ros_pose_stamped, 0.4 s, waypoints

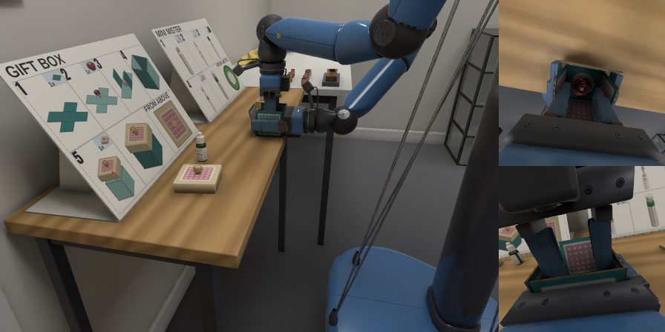R 474 -39 36, 100 2 -4, 2 -100 0, 83. L 437 -39 42, -1 -1 -100, 3 -100 1, 44. Base. Camera 276 847 354, 22 -86 -45, -97 -24 -2
right_pose: {position: {x: 0.4736, y: -0.0388, z: 0.0363}, orientation: {x: -0.721, y: -0.006, z: -0.693, w: 0.007}}
right_gripper: {position: 0.0830}
left_pose: {position: {x: 0.4374, y: -0.0390, z: 0.0423}, orientation: {x: 1.000, y: 0.013, z: -0.003, w: 0.005}}
left_gripper: {position: 0.0436}
base: {forward: 0.0000, left: 0.0000, turn_left: 0.000}

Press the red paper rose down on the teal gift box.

right_pose: {position: {x: 0.4732, y: -0.0393, z: 0.0357}, orientation: {x: -0.721, y: -0.008, z: -0.692, w: 0.008}}
right_gripper: {position: 0.0801}
left_pose: {position: {x: 0.4375, y: -0.0383, z: 0.0836}, orientation: {x: 1.000, y: 0.013, z: -0.004, w: 0.005}}
left_gripper: {position: 0.0438}
base: {forward: 0.0001, left: 0.0000, turn_left: 0.000}
